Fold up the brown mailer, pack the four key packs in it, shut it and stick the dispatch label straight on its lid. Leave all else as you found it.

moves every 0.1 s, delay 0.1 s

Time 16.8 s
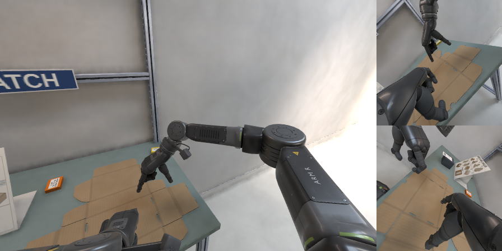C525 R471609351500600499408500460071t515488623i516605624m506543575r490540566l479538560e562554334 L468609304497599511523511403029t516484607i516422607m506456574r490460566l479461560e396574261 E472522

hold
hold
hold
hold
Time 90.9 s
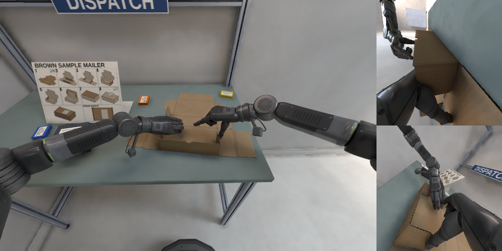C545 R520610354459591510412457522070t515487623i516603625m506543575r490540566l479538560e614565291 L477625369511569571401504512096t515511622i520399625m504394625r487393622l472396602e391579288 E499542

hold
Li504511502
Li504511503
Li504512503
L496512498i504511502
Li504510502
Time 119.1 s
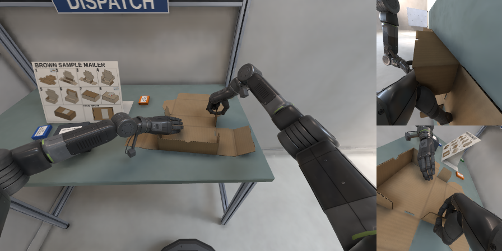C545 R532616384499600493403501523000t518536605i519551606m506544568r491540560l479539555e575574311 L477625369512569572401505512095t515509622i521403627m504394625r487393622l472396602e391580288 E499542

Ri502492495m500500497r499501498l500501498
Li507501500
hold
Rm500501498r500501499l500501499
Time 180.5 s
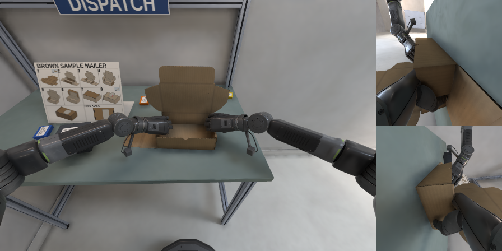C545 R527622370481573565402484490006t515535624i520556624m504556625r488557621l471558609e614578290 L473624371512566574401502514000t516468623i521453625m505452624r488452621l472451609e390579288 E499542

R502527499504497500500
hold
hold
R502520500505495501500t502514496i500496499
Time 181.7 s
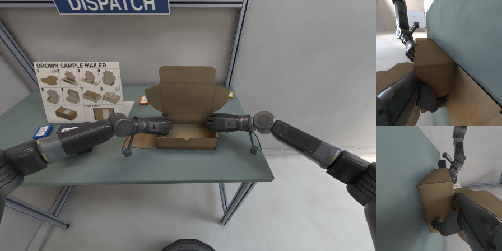C545 R527621370466567566406474477008t518530625i520553623m505554623r487555621l472557609e613587286 L473624370511567574401502513000t516468623i521453625m505452624r488452621l472451609e390578288 E499542

R502528497498496504500
R501529496497497504500
R501502503500500500500e501499499 L501502503500500500500
R501502504
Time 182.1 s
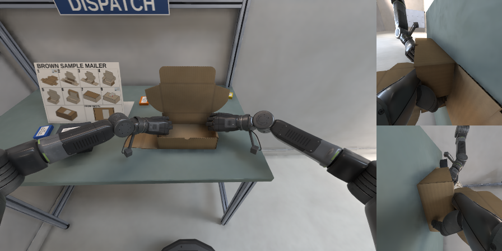C545 R528621371469568566405478479007t518532624i520554623m505555623r487555621l472557610e613586288 L473624370510567573401501513000t516468623i521453625m505452624r488452621l472451609e390578288 E499542

R499502503502498505500l501498499
R498502497t500520493
L500502498
hold
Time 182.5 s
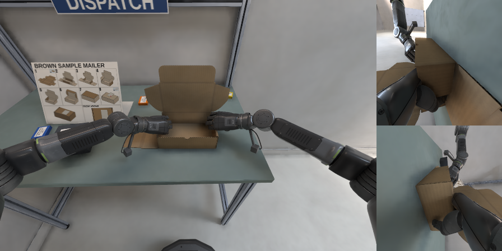C545 R528621370470570565405477480006t518533624i521554623m504555624r487556621l472558609e613584286 L473624369510568573401501512000t516467623i521453625m505452624r488452621l472451609e389578286 E499542

hold
Rt500520493i500495499l500498500
R500503498504494503500t500510497i500498499m500499500r500499500l500499500
R501504500505491505500t499500500i500500499m500501500r500501500l500500499
R502504502504494503500t499500500i500501500l500501500
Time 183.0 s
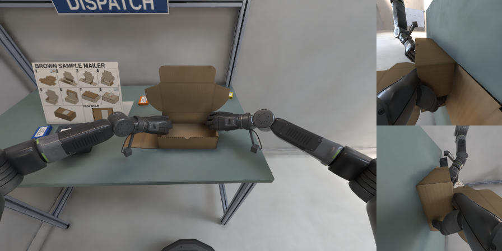C545 R528621371467569565406476477008t518531625i521555624m504555624r487555621l472558610e612586286 L473624369510567573401501512000t516467623i521453625m505452624r488452621l472451609e390578286 E499542

R502504504503498499500t496504499i500506502m500500502r500498501l500496500
R501504507503501497500t496504499i500506502m500499502r500496501l500495500 Lt500494499i500506498
R501504508503502497500m500497501r500495500
R501507506503502497500m500495500r500499499l501499499
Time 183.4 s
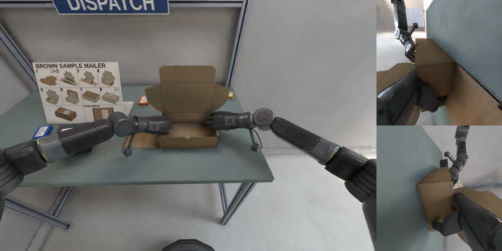C545 R528621372469568566405479477012t516531625i521561625m504555625r487554622l472557610e611585288 L473624370509567573401501512001t516469623i521453624m505452624r488452621l472451609e390578287 E499542

R501509504502502498500t500510498i500496499m500499499r501498499l500498499 Lt500492498i499504498
R501511504t501517495i500491497m500498498r501497499l500497499
R501513504t502523492i500489497m500495497r501496498l500497499 Li499503499
R501515504i500493498m500495497
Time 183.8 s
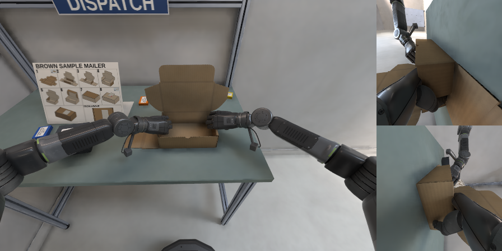C545 R528621373471569566404480479007t515533624i521557624m504555625r487555622l472558610e611584288 L473624370509567574401501512001t516470624i521455624m505452624r488452621l472451609e390578287 E499542

R501517504t502522492m500494497
hold
Rr500496498l500497499
hold
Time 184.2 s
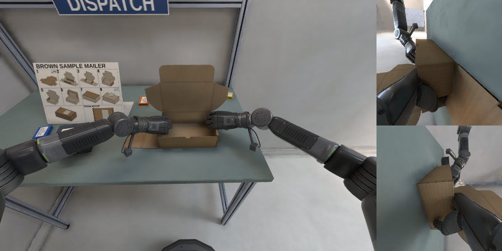C545 R528622373471569566404480479005t514534624i521555624m504554625r488555622l472558610e611585289 L473624370510567574401501512001t516469623i521454624m505452624r488452621l472451609e390578288 E499542

Lt501491498
L501503500t501493498i500503499
L501499500t500498500i500501500
L501495500t500501500i500499500l500499500
R500516504 L502489500t500501500m500498500r500498500l500498500
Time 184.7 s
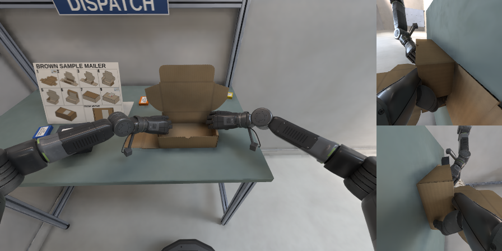C545 R528622373471569566404480479005t514534624i521555624m504554625r487555622l472558609e611585289 L473624370509567573401501512001t516469624i521453624m505452624r488452621l472451609e390578288 E499542

L502484500t500499499i500499500m500499500r500499500l500499500
R500516504503500499500 L501479500t500499499m500499500r500499500
L500475499499500499500t500502499i500494501m500496500r500496500l500497500
L499472499494497496500t499508500i500481501m500490500r500486501l498487501
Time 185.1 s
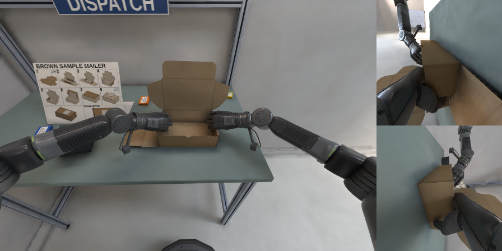C545 R528622373471569566404480479005t514535624i521555624m504555625r487555622l472558609e611585289 L473618369510567574401501513004t516472624i521455624m505451624r488451621l472449609e388575287 E499542

L499471498489495493500t499515500i500467499m500484501r500483501l499479501
L500473498486494491500t499517501i500470500m500482501r500482500l500480501
L501474498486493490500t500510500i500484500m499481501r499483500l500487500
L503477497486493490500t500503501r499490500l501490499e499488502
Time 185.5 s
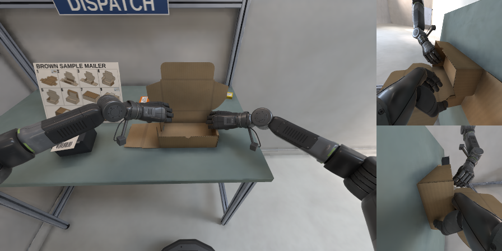C545 R528622374471570566404480479005t514535624i521555624m504555625r487555622l472558609e611585289 L473606367513575565401512506040t515486624i521426624m505435624r488433622l471429610e387571287 E499542

L507479495486493491500t500498500r500494500l501494499
L511484493485493491500t500496500r500498500
L515488490486493490500t500495500
L517491488486494490500
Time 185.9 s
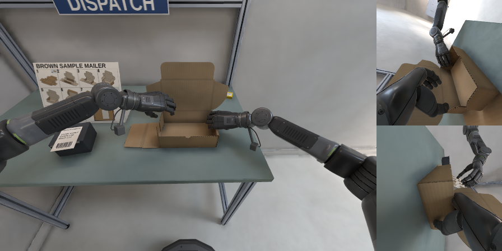C545 R528622374472570566404480479005t514535624i521555624m504555625r487555622l472558609e611584289 L477596363519585549404527490049t515487624i521422625m504422625r488422621l473420609e387566289 E499542

L519492487486494491500
L519493487486493491500
L520494487486493491500
L518494488487494491500
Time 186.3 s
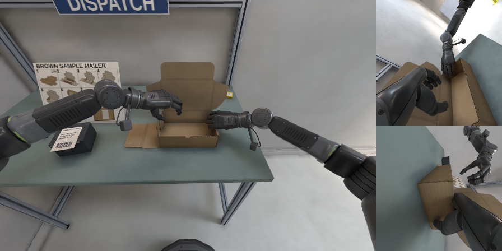C545 R528622374472570566404480479005t514535624i521555624m504555625r487555622l472558609e611584289 L485593356527590533411536474047t515484624i521422625m504422625r488422621l473420609e389565290 E499542

L516495490489495492500
L510497495493497495500
hold
hold
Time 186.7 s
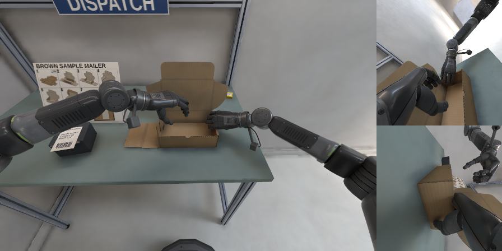C545 R528622374472570566404480479005t514535624i521555624m504555625r487555622l472558609e611584289 L491591351534591524416540464047t515484624i521422625m504422625r488422621l473420609e389565291 E499542

hold
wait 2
L500502504
L500502505
hold
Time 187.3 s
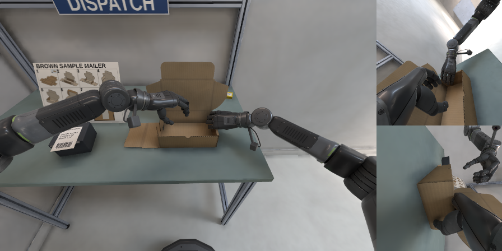C545 R528622374472570566404480479005t514535624i521555624m504555625r487555622l472558609e611584289 L491591351534591523416541464047t515484624i521422625m504422625r488422621l473420609e390565291 E499542

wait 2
Lt506497501i501495501m500499501
Lt532481497i502479499m500488502r500494501l499499500
Lt550459484i503459491m500464501r498474500l497491498
Lt544441467i504451480m500438485r497453491l493480494
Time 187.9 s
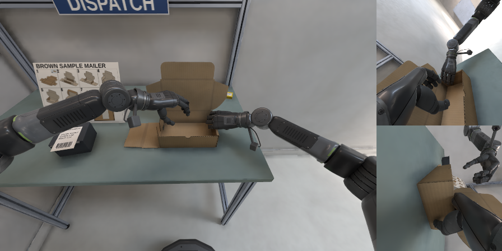C545 R528622374472570566404480479005t514535624i521555624m504555625r487555622l472558609e611584289 L491591352534591523416541464047t527479625i522414626m504419626r487420622l472419609e390566291 E499542

Lt514436456i504459475m501446479r496451482l490467484
Lt489451464i503477481m501471483r497468483l492471482
Lt488476482i501495495m501489491r499486490l496486490
Li499505505m500496496r499492492l499495495
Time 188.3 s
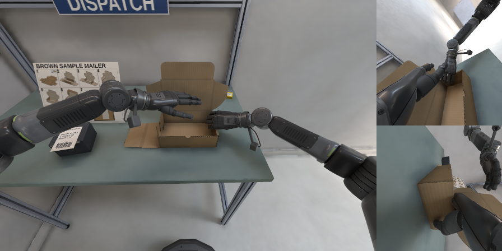C545 R528622374472570566404480479005t514535624i521555624m504555625r487555622l472558609e611584289 L491591352534591523416541464034t567406580i526359601m504354609r483365607l462386595e390566291 E499542

Lt499508507i493527521m499523514r500506504l500501501
Lt492523513i491558527m499571516r502552518l502521511
Lt481536511i493577517m501597481r506591495l510562507
Lt469543499i497559504m503573453r507582456l515574477
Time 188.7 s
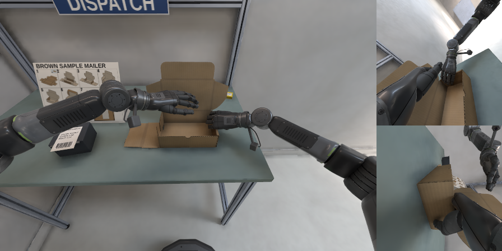C545 R528622374472570566404480479005t514535624i521555624m504555625r487555622l472558609e611584289 L491591352534591523416541464000t554414587i518403627m503405625r484396620l463397600e390566291 E499542

Lt473534493m502530456r504542449l511549457
Lt482521493i500509498l508516468
Lt494508497i500504499m500501494r500501492
Lt496504499i501505499m500500498r500500497l501500495
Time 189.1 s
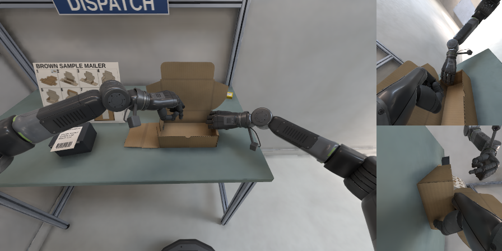C545 R528622374472570566404480479005t514535624i521555624m504555625r487555622l472558609e611584289 L491591352534591523416541464000t524453581i516447626m506457576r490460568l478462564e390566291 E499542

Lt498502502i500501500
Lt497504519i499484503
Lt496522539i498462503
Lt495545538i499452498
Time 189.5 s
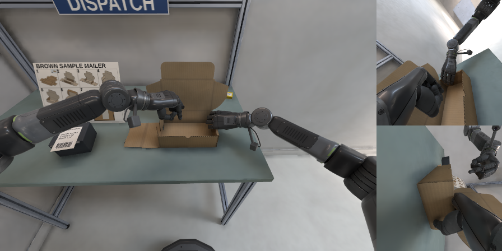C545 R528622374472570566404480479005t514535624i521555624m504555625r487555622l472558609e611584289 L491591352534591523416541464000t521457594i516441627m506457574r490460566l478462560e390566291 E499542

Lt496548521l501499500
Lt497535503i500479495
Lt499516498
hold
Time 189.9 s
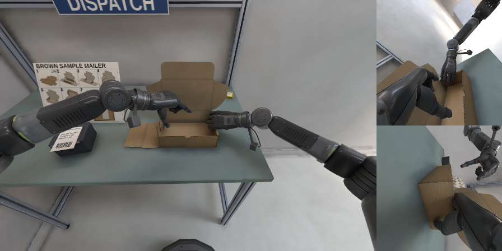C545 R528622374472570566404480479005t514535624i521555624m504555625r487555622l472558609e611584289 L491591352534591523416541464065t515508624i515400626m506456574r490460566l479461560e390566291 E499542

hold
Lt500501500
Rt503520493r501497499l501498500
R500512505t501510497i500498499m500497499r500498499l500499500 L498501503
R501507506503501498500t500499500i500501500m500501500r499500500l500500499 L495502504499501499500
R500502506502502497500r500501500l500501500 L492502505499502499500
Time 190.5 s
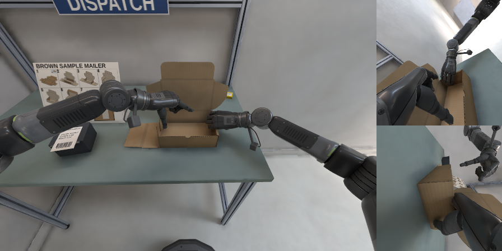C545 R528622374472570566404480479005t514535624i521555624m504555625r487556622l472558610e611584289 L491591352534591523416541464070t515512623i515398625m506456574r490460566l479461560e390566291 E499542

R499499503500503495500r501500500l499500500e502485505 L491502505499503500500
R498495498496504494500r501501500l500501500 L491502504499503500500e497500497
R497491494493505494500t500500499i500501500m500500499 L490502502499503499500
R495490492489506495500t500494500i500507501m500508500r500508500l500507500 L488501502499503499500
